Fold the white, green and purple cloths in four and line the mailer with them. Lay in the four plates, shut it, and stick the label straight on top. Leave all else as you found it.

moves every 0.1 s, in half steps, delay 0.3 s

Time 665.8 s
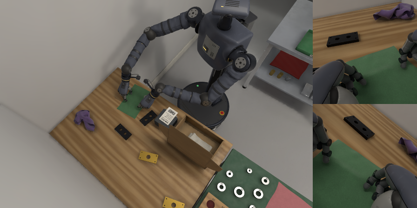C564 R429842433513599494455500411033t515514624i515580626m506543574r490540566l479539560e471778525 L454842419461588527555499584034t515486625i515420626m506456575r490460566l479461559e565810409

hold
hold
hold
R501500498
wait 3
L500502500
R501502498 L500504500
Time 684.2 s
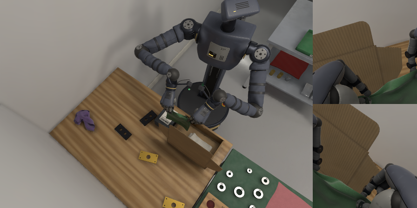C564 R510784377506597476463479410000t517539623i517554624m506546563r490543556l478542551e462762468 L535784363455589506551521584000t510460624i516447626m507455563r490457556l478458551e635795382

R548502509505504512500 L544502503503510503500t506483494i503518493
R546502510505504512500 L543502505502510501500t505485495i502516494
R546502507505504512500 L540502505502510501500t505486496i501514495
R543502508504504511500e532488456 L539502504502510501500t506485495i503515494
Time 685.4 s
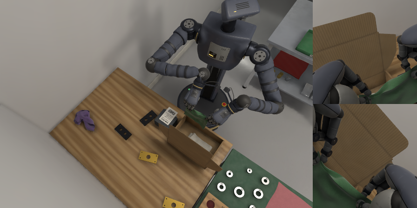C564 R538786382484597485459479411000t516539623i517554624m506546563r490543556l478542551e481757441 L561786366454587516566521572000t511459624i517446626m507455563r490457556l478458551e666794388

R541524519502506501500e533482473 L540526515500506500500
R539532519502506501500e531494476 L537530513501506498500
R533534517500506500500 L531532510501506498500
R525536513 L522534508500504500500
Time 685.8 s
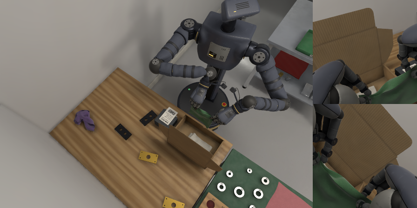C564 R547790386483597485456479413000t516539623i517554624m506546563r490543556l478542551e488752435 L570790369454587518569521569000t511459624i517446626m507455564r490457556l478458552e677792394

R518538510501502498500 L513534506500502500500
R509542505 L506538502
R501542498 L500542500
R497544495 L497546497
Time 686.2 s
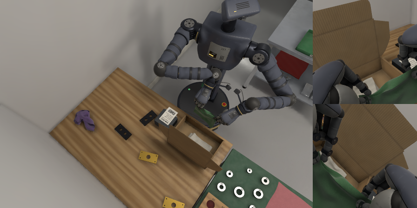C564 R553797389482597486454479414000t516539623i517554624m506546563r490543556l478542551e493756431 L575797371455587520571521567000t511459624i517446626m507455564r490457556l478458552e685792400

R495546493e499516504 L494546495
R492540491 L492542491
R490530487 L489532485
R486524480 L483524480
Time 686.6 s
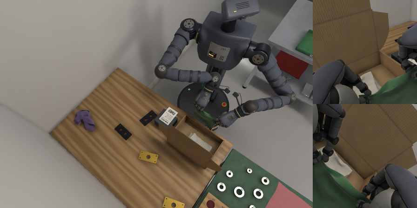C564 R553807388482598486454480414000t516539623i517554624m506546563r490543556l478542551e494761432 L574807370455587520571521567000t511459624i517446626m507455564r490457556l478458552e685794404

R478520471 L478518471
R472518466 L473516464
R470516464 L471518463
R471516463e489498507 L471516463
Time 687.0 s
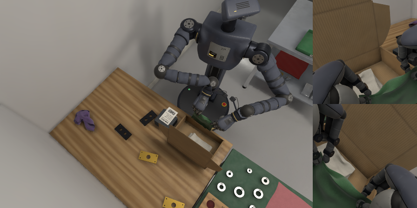C564 R550813384482598486454480414000t516539623i517554624m506546563r490543556l478542551e492763434 L571813366455587520571521567000t511459624i517446626m507455564r490457556l478458552e681798403

R473516464e490496505 L473514464
R473516467e493500505 L474516465
R473518467e493500505 L476516467
R476520467 L477518468
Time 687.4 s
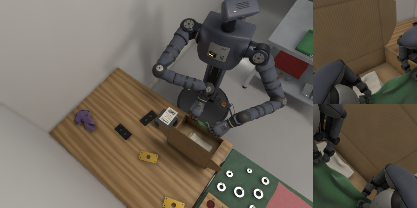C564 R543817376483598487453480414000t516539623i517554624m506546563r490543556l478542551e489763435 L565816358456587521571520567000t511459624i517446626m507455564r490457556l478458552e672801399

R476518467 L477520468
R476520469 L477520468
R475522471 L478520471
R478524473 L479522472
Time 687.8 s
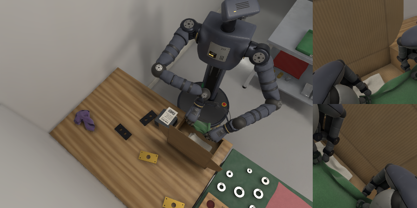C564 R538821368483598487454480414000t516539623i517554624m506546563r490543556l478542551e488763436 L559820351456587521571521567000t511459624i517446626m507455564r490457556l478458552e665803396

R479526475 L479528472
R482528475 L481530473
R482530475 L484528476
R486524483e504504498 L487522481
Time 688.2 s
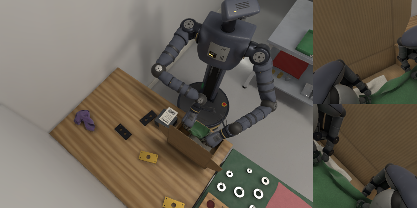C564 R533826362483598487453480414000t516539623i517554624m506546563r490543556l478542551e488766437 L554826344456587521571520567000t511459624i517446626m507455564r490457556l478458552e659804394

R491514489 L491516489
R497504495 L497508495
R498502499
L500500500
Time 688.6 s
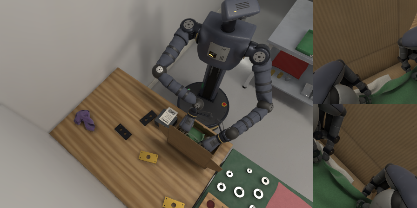C564 R530831358483598486454480414000t516539623i517554624m506546563r490543556l478542551e489767437 L551831340455587521571521567000t511459624i517446626m507455564r490457556l478458552e654805393

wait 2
R498502499 L498502499
R498506496499500502500 L497504497499500502500
R495510490 L492508494
R490514487497500500500 L491514489499500502500
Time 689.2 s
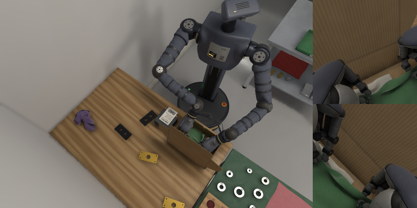C564 R529831358483598486454480414000t516539623i517554624m506546563r490543556l478542551e489768437 L551831340455587520571521567000t511459624i517446626m507455564r490457556l478458552e653805393

R487518484 L489516485
R487518484496500502500 L489518485497500503500
R489516485 L486518486
R489516488 L489518485
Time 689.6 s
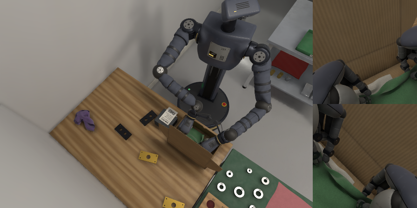C564 R528834355482597485454478414000t516539623i517554624m506546563r490543556l478542551e490769437 L550834338455587520571522567000t511459624i517446626m507455564r490457556l478458552e651805393

R491512489499500502500 L492512488497500500500
R495508493 L495508493
hold
R500500500 L500500500
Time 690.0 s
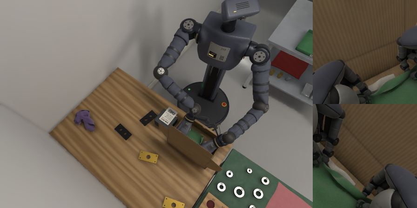C564 R525838352481597484454477414000t516539623i517554624m506546563r490543556l478542551e491771437 L547837335453586519571524567000t511459624i517446626m507455564r490457556l478458552e647806393

hold
hold
Rt500510496i501490496m500499501 Lt504493498i500509497m500501501r499500501l501501501
Rt500501499i500499499m500499504r500499504l501499503 Lt504501499i499501499m500501505r499500503
Rt499492501i499508501m500499508l501497505 Lt504510500i499491499m500502508r500502508l500501504
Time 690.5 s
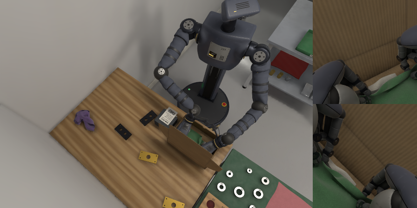C564 R525838352481597483454476415000t516539623i517554624m506546563r490543556l478542551e492772436 L546838334453587518571524566000t511459624i517446626m507455564r490457556l478458552e647806393

Rt499488502i499512502m500499509r500498508l500498504 Lt504512500i499488499m500501509r500501505l501502506
Rt499489502i498511502 Lt502511500i499488499m500501504
Rm500499503r500499505l500500502 Lt500506500i499494500m500500502r500500502
Rt500498500m500500502 Lt500502500l500500502
Lr500500502
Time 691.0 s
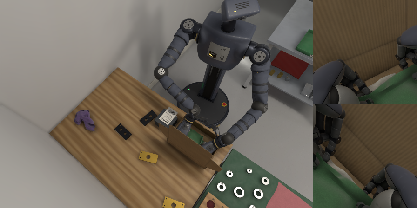C564 R525838352481597483454476415008t515531624i516563625m507544572r490541563l478539556e492772436 L546838334453587518571524566007t515469624i516437625m507457573r490459563l479460557e647806393

Rl501500502 Lm499499501r500501501l500500501
Lr500501501
Lr500501501
Rl500500501
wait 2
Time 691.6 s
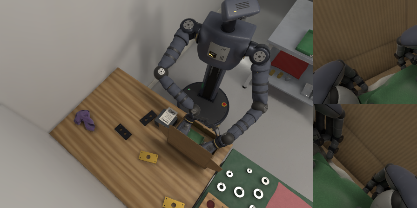C564 R525838352481597483454476415013t515527624i515567626m507544574r490540566l479539559e492772436 L546838334453587518571524567013t515473624i515433625m506456574r490460566l479461559e647806393

R498492496 L497494497
R495484493 L495486493
R492470491 L496472489
R491460489e493474496 L498462487
R497454495500500497500e488470498 L504454493501500498500
R503452503501500493500e483474504 L510448501502498494500
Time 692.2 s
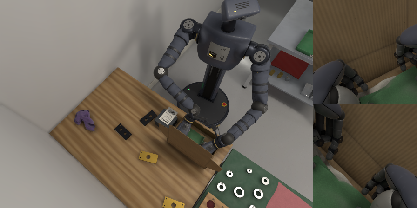C564 R524835350481597483454476415013t515527624i515567626m507544574r490540566l478539560e491770436 L546835333453587518571524567013t515473624i515433625m506456574r490460566l479461559e646805391

R507450511502498488500e478474508 L517446504502498491500
R510448513503498487500 L519448505501500490500
R510450516503498487500 L522450505501500490500
R510450516502500488500 L522452508501498490500
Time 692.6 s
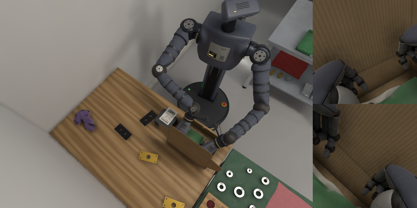C564 R524825350485598483453479414013t515527624i515567626m507544574r490540566l478539560e488764437 L548825332456588519571521568013t515473624i515433625m506456574r490460566l479461559e648801388

R507454519500500487500 L525452508499496489500
R506456524500500487500 L525452511499496489500
R505458528501502490500e476476516 L527454512498496490500
R505458531501502490500 L529458512498496490500
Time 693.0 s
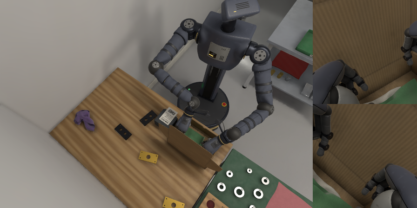C564 R527814354495599484452484414013t515527624i515567626m507544574r490540566l478539560e483760439 L553814334463591517571516569013t515473624i515433625m506456574r490460566l479461559e652796385

R505460531501504490500 L531460513496496489500
R504464529501504490500 L529462512496496489500
R503472524499502492500 L519474511496496492500
R500484516 L512486508
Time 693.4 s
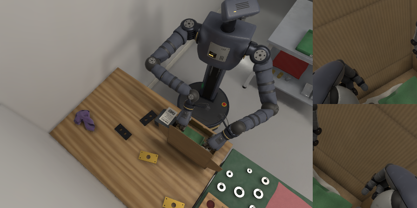C564 R528805360502599484449488415013t515527624i515567626m507544574r490540566l478539560e478756443 L560805336469594514570512571013t515473624i515433625m506456574r490460566l479461559e656792383

R500492506 L505494504
R502498501 L502498501
hold
hold
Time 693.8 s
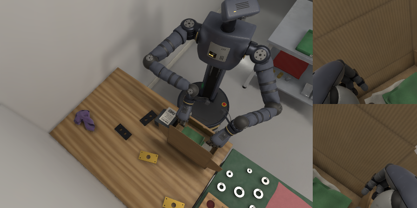C564 R529801364506598484448489415013t515527624i515567626m507544574r490540566l478539560e476754445 L563801338473595512569511572013t515473624i515433625m506456574r490460566l479461559e659790383

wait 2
R496498505 L496506505500500497500t500492500i501507500
R492496509498500499500 L489512509498500496500t500498500i500502500
R485492518497500500500 L480524517498500493500t500493498i501507498m500500499r500500499l500500499
R480490527496500502500 L472536526496502492500t500496500i500504500m501500500r500500501l501500500
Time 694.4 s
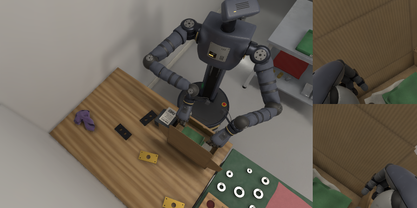C564 R529801364506599484448489415013t515527624i515567626m507544574r490540566l478539560e476754445 L563801338473595512569511572013t515473624i515433625m506456574r490460566l479461559e658790383

R476488532496498502500 L470544530498502490500t500498501i500502501r500500501
R476488532496498502500e473486532 L473548529498502490500t500499501i500501501m500500501l500500501
R477488530496498502500e477490530 L475550526496502492500t500499500i500502500
R478490529497498503500e476492532 L478550523495502490500t500493498i501507498m500500499r500500499l500500499
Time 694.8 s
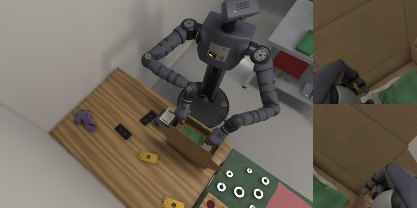C564 R525799369505598482448487415013t515527624i515567626m507544574r490540566l478539560e471754451 L559807342478597510570508571003t515466624i516440625m507456574r490460566l479461559e655793383

R478490529497498503500 L482552521498500490500t500497500i500503500m500500499l501500500
R480490527496500502500 L486552520498500490500t500496499i500503499l500500499
R481490526496500502500 L487554518498500493500t500501501i500499501m500500501l500500501
R481490526 L491556514498500493500t500496499i501504499m500500499l500500499
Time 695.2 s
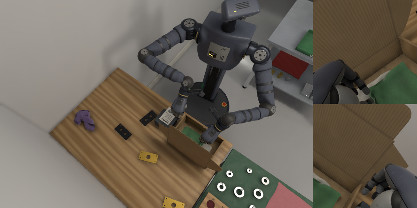C564 R520797375504598479450484415013t515527624i515567626m507544574r490540566l478539560e466752458 L554818347485599508571505570000t515462624i516444624m506456574r490460566l479461559e651797385

R481490523499498502500 L494558513498500493500t500502501i500498501m500500501l501500500
R483492520497498503500 L495552512498500493500
R488494514 L498540509i499498501m500500501l500500501
R495498509 L499524504498500499500
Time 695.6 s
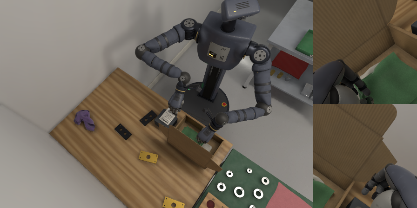C564 R516794381503597477451481415013t515527624i515567626m507544574r490540566l478539560e462751464 L552830351491599507571501570000t515460624i517446625m506456574r490460566l479461559e648801388

R499498504
L502504501
hold
hold
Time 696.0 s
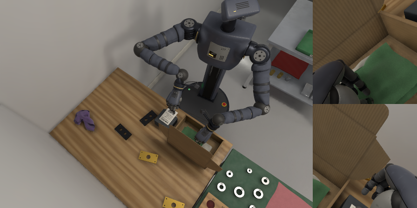C564 R514794383502597475451479415013t515527624i515567626m507544574r490540566l478539560e461751467 L551838352494600506571500570000t515463625i516444626m506456575r490460566l479461560e648803390

L504500498
R500500500 L508500494500500497500
L512500489498500496500
L517502486497500497500
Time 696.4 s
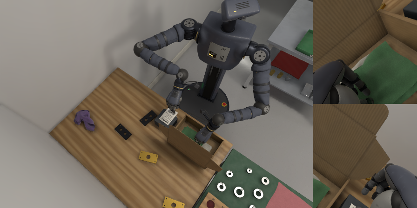C564 R514793383502597476451479415013t515527624i515567626m507544574r490540566l478539560e461751467 L552838352494600506571500570000t515463625i516444626m506456575r490460566l479461560e648803390

L521504484495500496500
L524504484495500496500
L524502484495500496500
L523500482494500495500e515488492
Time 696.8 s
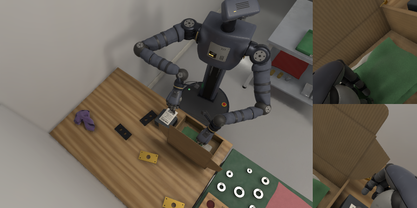C564 R514793383502597476451479415013t515527624i515567626m507544574r490540566l478539560e461751467 L555839349496600504571500570000t515463625i516444626m506456575r490460566l479461560e650802390

L521500481495500493500
L519502484495500493500
L513502488495500496500
L509500492497500497500
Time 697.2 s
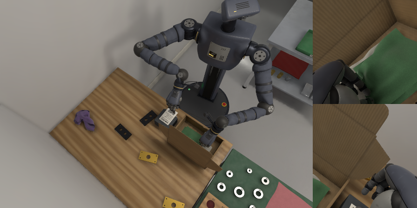C564 R514794383502597476451480415013t515527624i515567626m507544574r490540566l478539560e461751467 L560839345500600500571500570000t515463625i516444626m506456575r490460566l479461560e653800388

L505500497
L501500498
hold
hold
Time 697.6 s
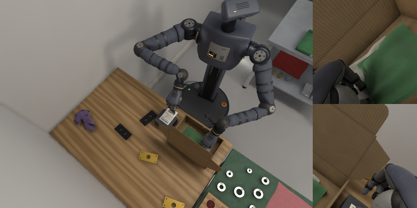C564 R514793383502597476451479415013t515527624i515567626m507544574r490540566l478539560e461751467 L562839343502600498571500570000t515463625i516444626m506456575r490460566l479461560e654799388

L502492501
L504480501
L506462500502500504500
L507448498503500505500
L506440500505502507500
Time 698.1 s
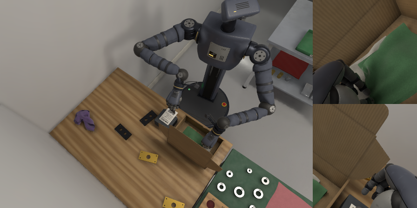C564 R514793383502597476451479415013t515527624i515567626m507544574r490540566l478539560e461751467 L563837343502600498571500570000t515463625i516444626m506456575r490460566l479461560e655799388

L504436501505502507500
L503434505504500508500
L502434507502500510500
L502434507500500513500
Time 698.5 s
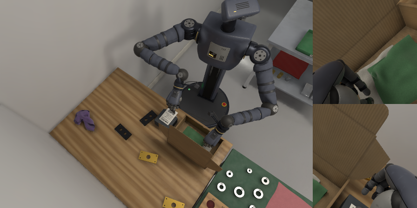C564 R514793383502597476451479415013t515527624i515567626m507544574r490540566l478539560e461751467 L564825343498600501572501569000t515463625i516444626m506456575r490460566l479461560e657795385

L501436508500500513500
L498440512500502513500
L495442512498502514500
L495456509498500512500
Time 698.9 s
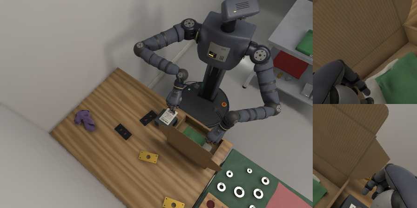C564 R514793383502597476451479415013t515527624i515567626m507544574r490540566l478539560e461751467 L564811345489599501571507570000t515463625i516444626m506456575r490460566l479461560e659792384

L496474507499500507500
L497488503
L499496502
hold
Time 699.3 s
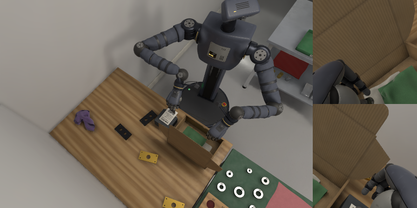C564 R514793383502597476451479415013t515527624i515567626m507544574r490540566l478539560e461751467 L563802347481598500571514569000t515463625i516444626m506456575r490460566l479461560e660790383

hold
R504494501496496502500 L502496501497498500500t500508500i499492500
R510486501492494501500 L503490500t500516500i499484500
R518476500486490504500 L507480501494498500500t499516500i499484500
R527468499482484506500e496488505 L510470501492496501500t500511500
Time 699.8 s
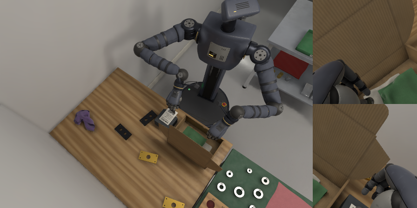C564 R514793383501597475452478415013t515527624i515567626m507544574r490540566l478539560e461751467 L563801347480598500571514569000t515465625i516442626m506456575r490460566l479461560e660790383

R531464500478480508500 L513466500490494502500
R530464502478480508500 L513464498490494502500
R530464502478480508500 L511464499490494502500
R530462502476480506500 L511464499490494502500
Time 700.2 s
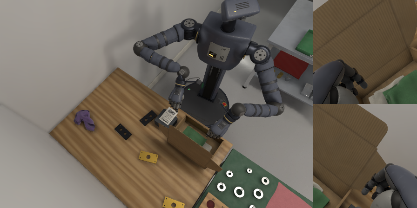C564 R519787383501593463463466414013t515527624i515567626m507544574r490540566l478539560e461750468 L564795347480598494568519570024t515480625i515427626m507456575r490460566l479461560e662789383

R530464502476480506500 L511466499489494501500
R528466500478482508500 L511466499489496501500
R528464500478482508500 L513466500492496501500
R528464500478480508500 L513466500492494501500
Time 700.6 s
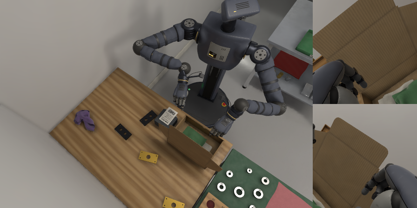C564 R526778382503585448478449417013t515527624i515567626m507544574r490540566l478539560e460750470 L567787346478597485565526572025t515481625i515426626m507456575r490460566l479461560e663787382

R528464500478480508500e496498507 L511466499490494502500
R527466502479482506500e499498504 L510466501490496502500
R520474501483486504500e498500506 L507476501493496502500
R513484500490492502500 L504486501
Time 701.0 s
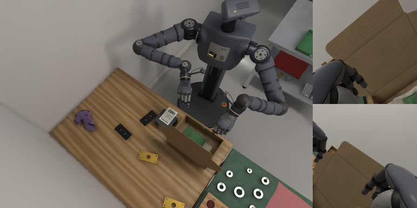C564 R532770382506576435493436424013t515527624i515567626m507544574r490540566l478539560e459750471 L569780345478595477562531572025t515481625i515426626m507456575r490460566l479461560e664784381

R506494500494496500500 L501494498498498499500
L501498498498500499500
L500500500
hold
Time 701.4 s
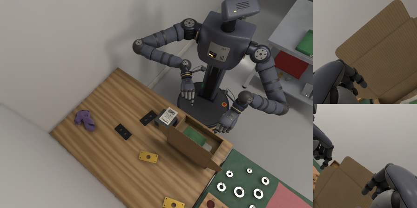C564 R536766382509570429500429430013t515527624i515567626m507544574r490540566l478539560e459751471 L571776345478594474560534572025t515481625i515426626m507456575r490460566l479461560e664783381

hold
Le483520504
Le461546512
Le446560517
Le441560521
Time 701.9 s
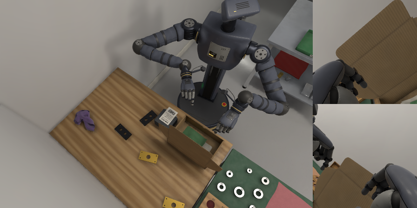C564 R536766382509570429500429430013t515527624i515567626m507544574r490540566l478539560e459751471 L571776345478594473560535572025t515481625i515426626m507456575r490460566l479461560e663785381

L499500502e435556524
Le431552526
Le430546527
L500500500e437536525
